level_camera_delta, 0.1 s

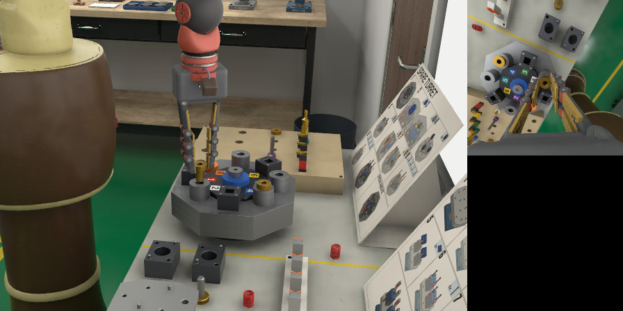R -55 451 1000, 0 100 0, -95 0 -30, 26. Base. Camera 572, 1 41 91, 100 -2 0

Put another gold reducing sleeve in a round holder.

R499503501500500500490
